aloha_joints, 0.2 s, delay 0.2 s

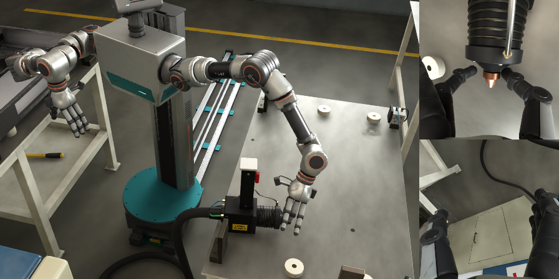R joints 95 0 -65 93 97 -115 5, 508 75 282, 0 0 -100, 0 100 0, 126, tips 0 -75 145, 23 74 147, 0 74 147, -23 74 147. L joints -9 119 -83 81 40 50 92, 257 834 57, 44 -10 -89, -81 -48 -35, 37, tips 0 28 145, 23 -98 133, 0 -26 147, -23 -96 135. Torso joints 602. Base. Camera 1212 1202 1210, -63 -45 -63, -58 81 0
[-0.153, 2.083, -1.447, 1.418, 0.692, 0.874, 1.597, 0.29, 0.000, 0.028, 0.145, 0.023, -0.098, 0.133, 0.000, -0.026, 0.147, -0.023, -0.096, 0.135, 1.657, -0.003, -1.137, 1.616, 1.685, -1.999, 0.092, 1.00, 0.000, -0.075, 0.145, 0.023, 0.074, 0.147, 0.000, 0.074, 0.147, -0.023, 0.074, 0.147, 0.602, 0.000, 0.000, 0.000]

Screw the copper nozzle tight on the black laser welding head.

[-0.692, 2.006, -1.136, 0.935, 0.430, 1.337, 2.096, 0.22, 0.000, 0.027, 0.145, 0.023, -0.103, 0.129, 0.000, -0.019, 0.146, -0.023, -0.102, 0.130, 1.656, -0.001, -1.135, 1.620, 1.687, -1.999, 0.094, 1.00, 0.000, -0.075, 0.145, 0.023, 0.074, 0.147, 0.000, 0.074, 0.147, -0.023, 0.074, 0.147, 0.602, 0.000, 0.000, 0.000]
